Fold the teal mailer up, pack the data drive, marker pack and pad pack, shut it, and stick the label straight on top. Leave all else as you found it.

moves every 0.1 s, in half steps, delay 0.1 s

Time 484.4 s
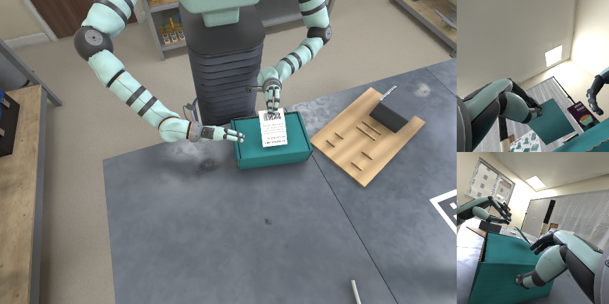C561 R502660353571568520567444452051t513507604i518571605m503571605e410600388 L531646367490521403489597522000t512466604i517460605m503457604e587649464

R494458502498500501500t500505500i500495500m500495500 L499506496
R502468499495498503500t500504500i500495500 L499506496
R508482500492498508500t500504500i500495500m500496500 L499504496
R514488498490500511500t500504500i500496500m500496500 L499504498
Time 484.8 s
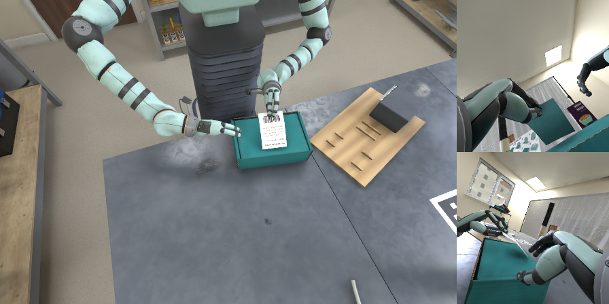C561 R501653353570569519568444454039t513513604i518564605m503565605e407594388 L531648366490521403489597522000t512466604i517460605m503457604e586649463

R516490498491500513500t500504500i500496500m500496500 L500504500
R516490498489498513500t500504500i500496500m500496500 L501504502
R518492497489498513500t500504500i500496500m500496500 L501502502
R522492496489500513500t500504500i500496500m500496500 L499502504
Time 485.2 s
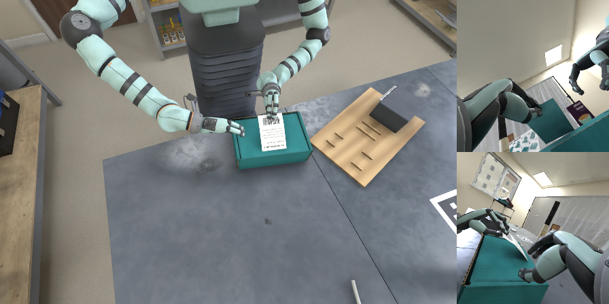C561 R504651352563576514574447458030t513517604i518559605m503561605e409591387 L530650365490521403489597522000t512466604i517460605m503457604e585650463

R521492494488500516500t500504500i500496500m500496500 L500504506502500499500
R523492494488500516500t500504500i500496500m500496500 L500506506504500501500
R526494495488498516500t500504500i500496500m500496500 L500504508504500501500
R526496495488498516500t500504500i500496500m500496500 L500504508506500500500
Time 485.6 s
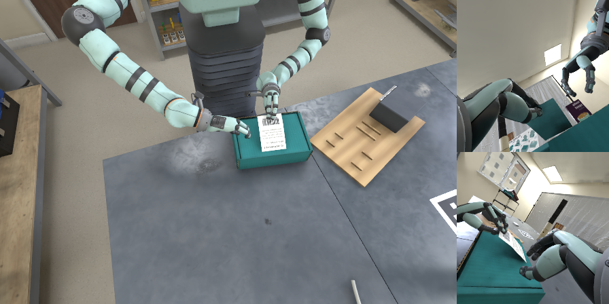C561 R509651350554584507580452463021t513522604i518554605m503556605e413587385 L530651366490523403489596524000t512466604i517460605m503457604e585650464

R525496493487500514500t500504500i500496500m500496500 L500506506506500500500
R525498493487500514500t499504500i500495500m500496500 L500506506506500500500
R525500493487500514500t499504500i500495500m500496500 L500506506509500502500
R525502493489500513500t500504500i500495500m500496500 L499506504509500502500
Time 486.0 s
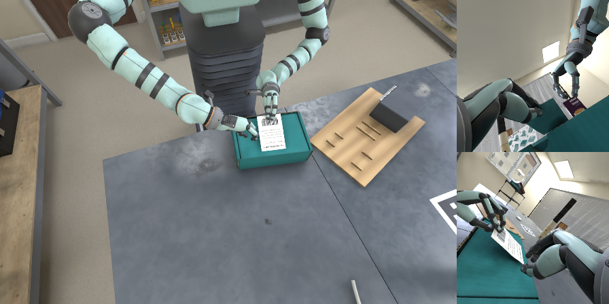C561 R514651348544590499585458468011t513526604i518549605m503551605e420583383 L530653367490527404489595528000t512466604i517460605m503457604e585650465

R525502493489500513500t500505500i500495500m500496500 L499504504506500500500
R525502493489500513500t500505500i500495500m500496500 L501504504506500500500
R521502494490500511500t500505500m500496500 L501504504506500500500
R512500499t500505500m500496501
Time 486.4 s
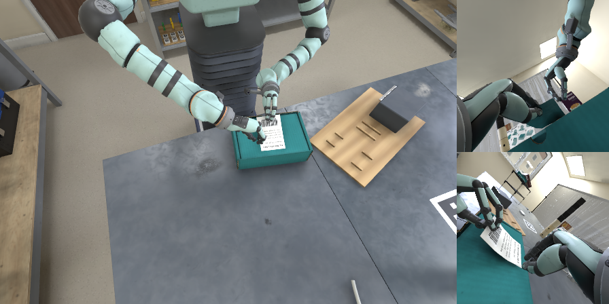C561 R519652345535593492589464472001t513531605i518544606m503546605e428581382 L530655368490533406488593534000t512466604i517460605m503457604e585651466

Rt500502499i499497499m500499500
Rt501510496i499493497m500497498
Rt502519492i498487494m500494496
Rt503524489i498484492m501493496
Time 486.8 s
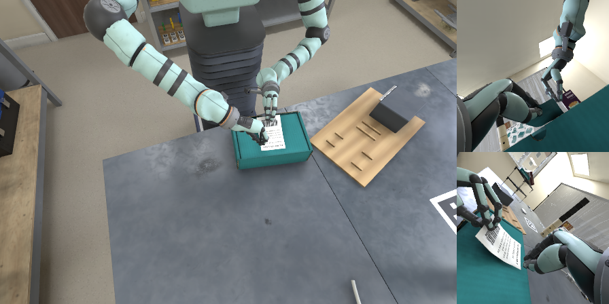C561 R521653345533594490590466472000t512534604i518542605m503543605e430580381 L530656368489534407487593536000t512466604i517460605m503457604e586651467

R501498502m501494497
R505498503i496489495
R513498503i497489494 L499498502501498502500
R521498501t504516492
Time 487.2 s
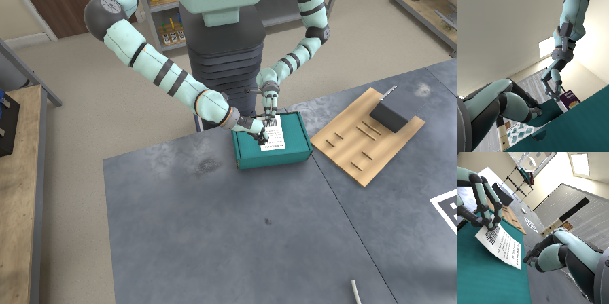C561 R522653345533594490590466472000t511542602i518538604m504542604e431581381 L530656368490534407487593535000t512466604i517460605m503457604e586651467

R523500500499500502500i498489494 L500496500499498502500
R523502500t504515492m500494497 L500496500t504480491i500510495
R525504501500500500500t504517491i498489494m500493497 L501498502498498501500
R525506501i498488494 L499498502501498502500
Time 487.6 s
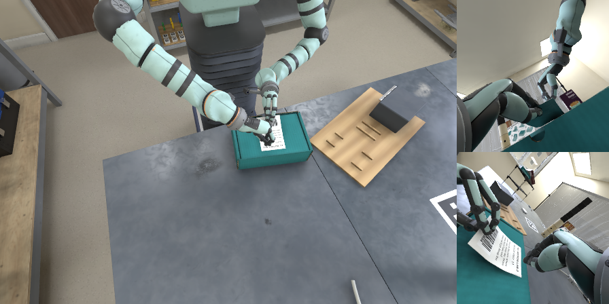C561 R526654345532594490590467472000t511542602i517538604m504542604e436581381 L530656368490534406485592535000t512466604i516460605m503457604e584651467

R523506500 L499496502501498502500t506480492i502513494
R519506501 L499496502499498502500
R517506502t504512495i498492496m500495498
R513506501 L499496502500498500500i500513494
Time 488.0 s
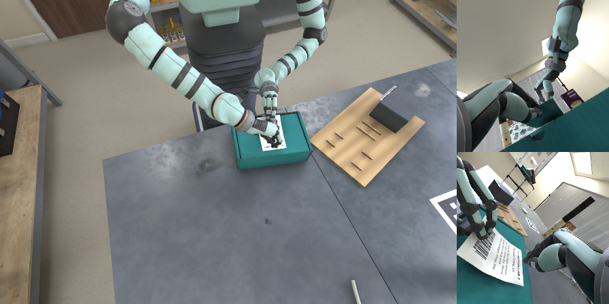C561 R531656344532594490590466472000t511542602i518538604m503542604e442583381 L530656368491534406484592535000t512466604i515459605m503457604e583652467

Rt503511495i498493497
Rt502507498i497498499m501497499 Lt504481491i499512494
Rt502505498i497498499 Li498510496m500506497
Rt502504498i497498499 Li497508497
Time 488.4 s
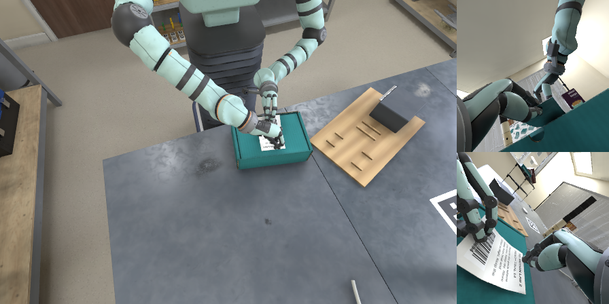C561 R534657344532594490590466472000t512542602i520537604m503541605e443584381 L530656368492534406483592534000t513466604i519459605m504456605e583652467

Rt502501500i498499500m500498500
Rt502504499i498497499m500497499 Lt503483492i499514494m501505497
R498496501t502505498
Rt503504498
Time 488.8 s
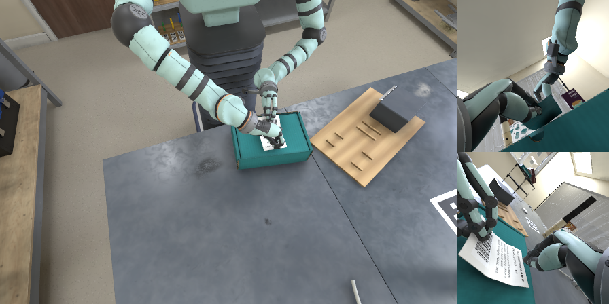C561 R533657344532594490590466472000t511541603i518539605m503542605e443584381 L530656368492534406483592534000t513465604i516457606m503457605e583652467

Rt503503499i500497499m501498499
Rt503507498i500495498m501496498
Rt503509496i499494497
Rt502503499i499497499m500498499
Rt502501500i500498500
Rt504512495i499492496m500494497
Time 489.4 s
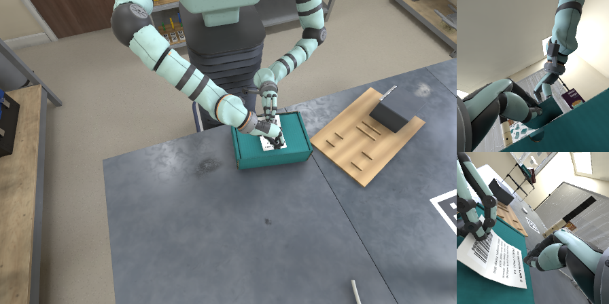C561 R533657344532594490590466472000t511541603i517539604m503542606e443584381 L530656368492534406483592534000t513466604i516459605m504457604e583652467

Rt503505498i500496498m501496498
Rt503502499i500498499m501498498
Rm501498499
Rt504513494i499491496m501494497
